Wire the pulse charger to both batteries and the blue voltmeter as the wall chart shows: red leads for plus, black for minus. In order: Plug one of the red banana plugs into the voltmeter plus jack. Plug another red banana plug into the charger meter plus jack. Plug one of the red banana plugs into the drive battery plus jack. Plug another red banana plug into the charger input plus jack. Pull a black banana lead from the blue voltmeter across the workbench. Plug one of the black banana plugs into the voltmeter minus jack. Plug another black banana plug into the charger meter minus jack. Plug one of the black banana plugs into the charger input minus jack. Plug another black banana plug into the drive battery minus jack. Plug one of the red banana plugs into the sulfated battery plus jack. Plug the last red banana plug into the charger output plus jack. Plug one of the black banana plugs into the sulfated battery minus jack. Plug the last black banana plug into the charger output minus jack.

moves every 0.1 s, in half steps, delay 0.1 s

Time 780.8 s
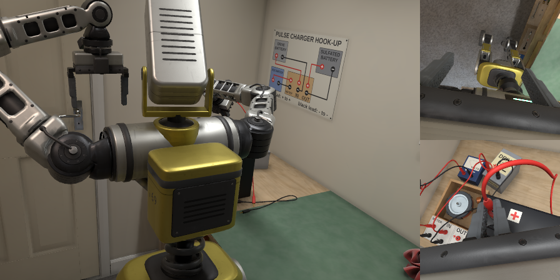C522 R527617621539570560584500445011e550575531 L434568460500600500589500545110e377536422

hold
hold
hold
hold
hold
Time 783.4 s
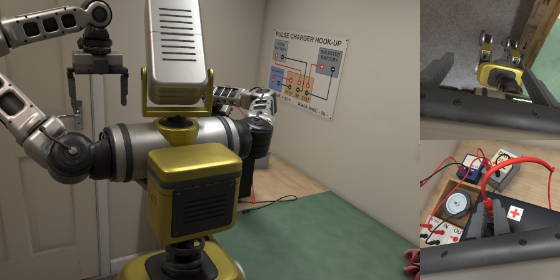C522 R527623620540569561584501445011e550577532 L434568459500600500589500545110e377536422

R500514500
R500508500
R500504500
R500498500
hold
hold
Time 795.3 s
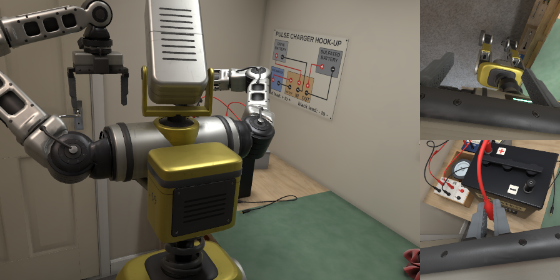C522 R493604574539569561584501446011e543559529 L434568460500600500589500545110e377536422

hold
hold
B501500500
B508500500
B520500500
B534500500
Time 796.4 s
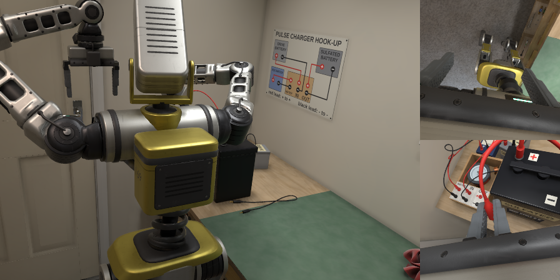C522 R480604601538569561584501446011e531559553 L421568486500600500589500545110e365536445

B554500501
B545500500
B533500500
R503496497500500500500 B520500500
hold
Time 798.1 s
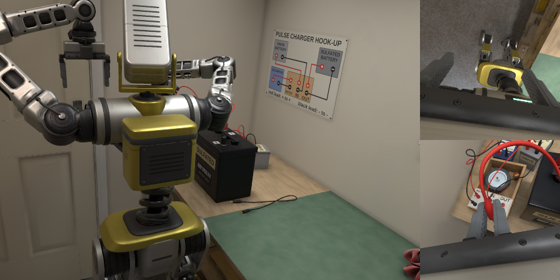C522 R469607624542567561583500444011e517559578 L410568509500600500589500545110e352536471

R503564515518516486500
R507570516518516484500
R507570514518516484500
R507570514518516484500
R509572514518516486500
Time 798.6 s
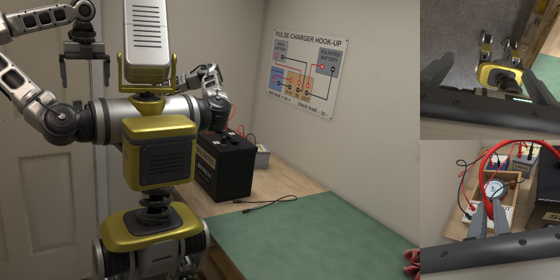C522 R470624628559550563573499432011e504567581 L410568509500600500589500545110e352536471

R513574515513514489500
R517574516505512495500
R522574519502510498500
R528576521500508500500
R532578522500506500500
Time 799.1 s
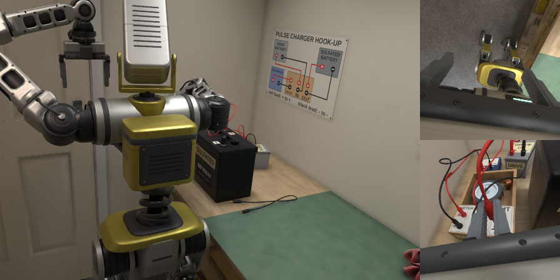C522 R475644632570540559564500423011e494582581 L410568509500600500589500545110e352536471

R530574521500506500500
R523558515
R514538509
R507520506
R503506503
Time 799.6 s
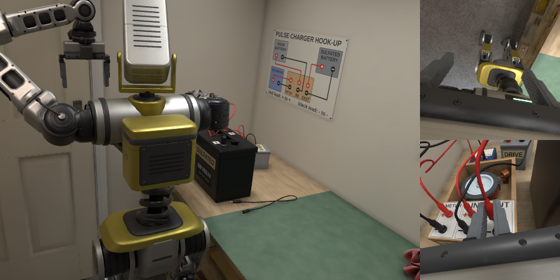C522 R481659637572540556561500421011e493593580 L410568509500600500589500545110e352536471

hold
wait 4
R500500498
hold
R500500498
hold
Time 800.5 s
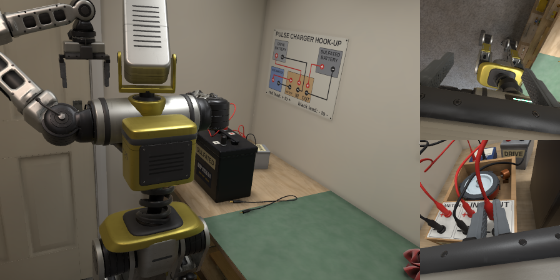C522 R481660636572540556562500421011e493594580 L410568509500600500589500545110e352536471

hold
R506500501502500498500
R514502503503500497500
R521504507503500495500
R523506509506500493500
R521510509
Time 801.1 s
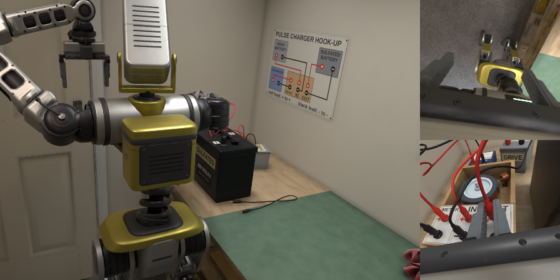C522 R485660637573537557561500421011e494594580 L410568509500600500589500545110e352536471

R517514508502500498500
R513512507
R509510504
R504506501
hold
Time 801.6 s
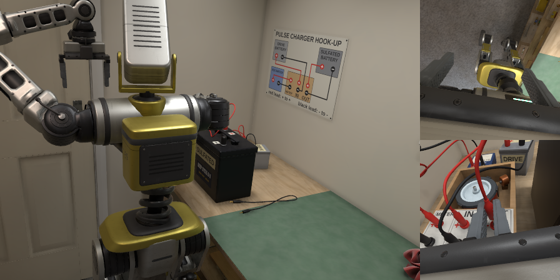C522 R488663639574535558561500421011e495597580 L410568509500600500589500545110e352536471

hold
R498502502
R498504502
R498506502
R500508500
R500508500
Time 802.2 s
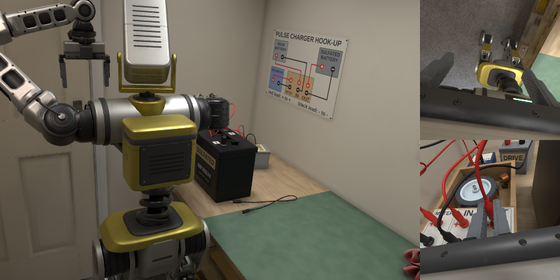C522 R488664639574535558561500421011e494598579 L410568509500600500589500545110e352536471

R500508500
hold
hold
hold
R500508500
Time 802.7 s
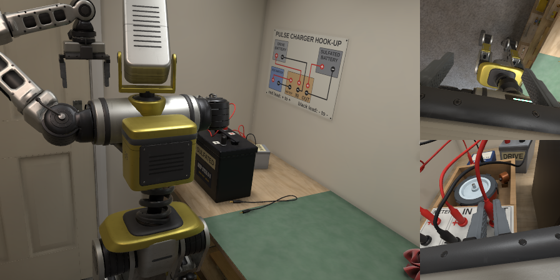C522 R488666639574535558561500421011e494599579 L410568509500600500589500545110e352536471

R500516500
R500520500
R500520500
R500522500
R500526500
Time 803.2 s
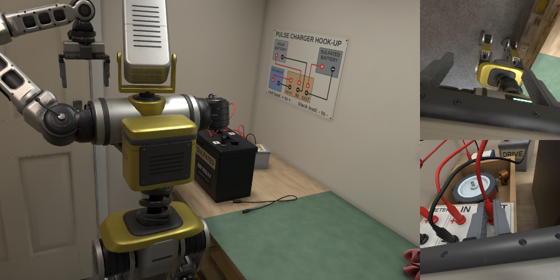C522 R488668639574534558561501421011e492601578 L410568508500600500589500545110e352536471

R500522500
hold
hold
R500514500
R500510500
R500504500
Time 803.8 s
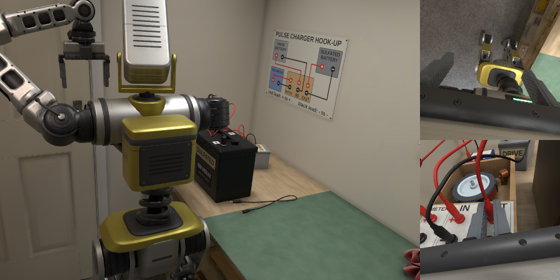C522 R488669639575533558561501421011e492603578 L410568508500600500589500545110e352536471

R500498500
hold
hold
hold
R500496500500500500514
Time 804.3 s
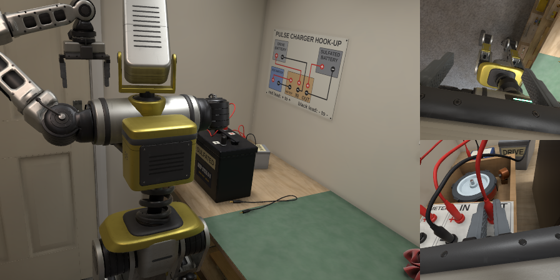C522 R488669639574535558561500421011e493602578 L410568509500600500589500545110e352536471

hold
hold
R500502500
hold
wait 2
R490496491500500498500
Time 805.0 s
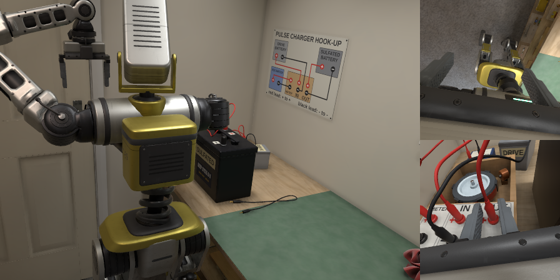C522 R488668639574535558561500421025e493601578 L410568509500600500589500545110e352536471

R478490481
R467480474
R465472474
R463466473
R465466472
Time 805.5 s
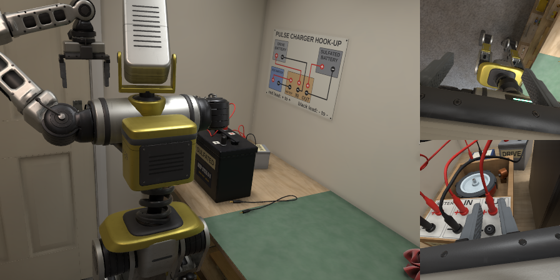C522 R481664634574534558561500421025e490597578 L410568509500600500589500545110e352536471

R474470478e496488501
R483478486
R493490494
hold
R500500500
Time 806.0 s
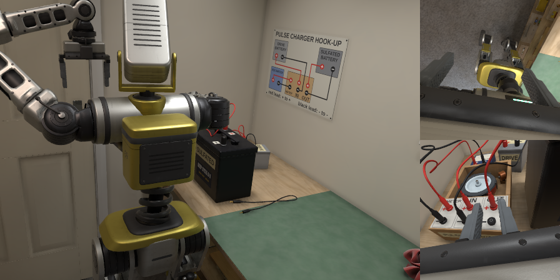C522 R476658630574534558561500421025e489595579 L410568509500600500589500545110e352535471

hold
B499500500
B492500500
B480500500
B465500500
B453500500
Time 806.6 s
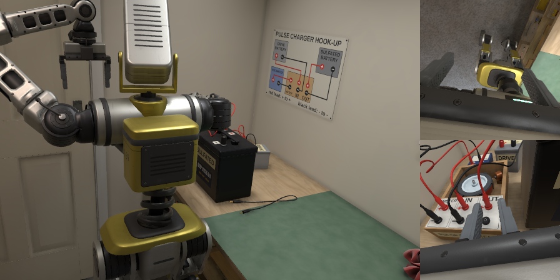C522 R479658623574534557561500421025e492595572 L413569502500600500589500545110e356535464

B445500500
B440500500
B439500500
B443500500
B450500500
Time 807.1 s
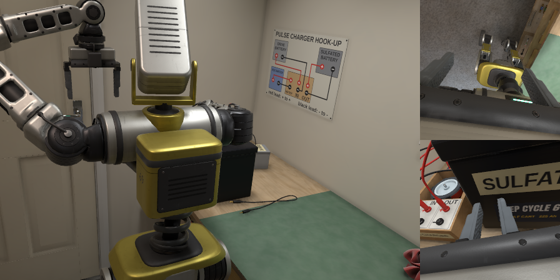C522 R493658594574534558561500421025e507595544 L427568473500600500589500545110e370535436

B460500500
B472500500
B486500500
hold
hold
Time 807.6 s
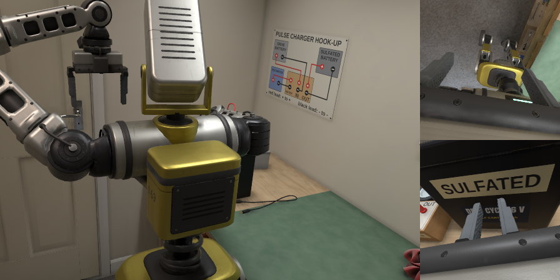C522 R499658582574534558561500421025e513595532 L433568461500600500589500545110e376535424

hold
hold
hold
hold
R503516486495504505506
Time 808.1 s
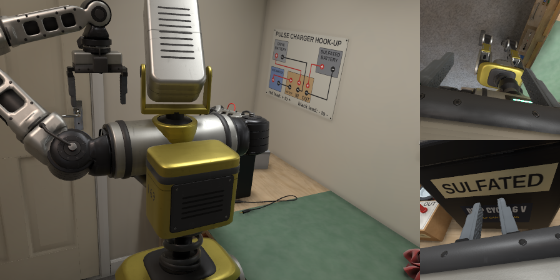C522 R499658583574534558561500421025e512595532 L433568462500600500589500545110e376535424

R507530471487508511500
R510542457480512516497
R511546449477514519500
R514546446477516521500
R515540444475516521500
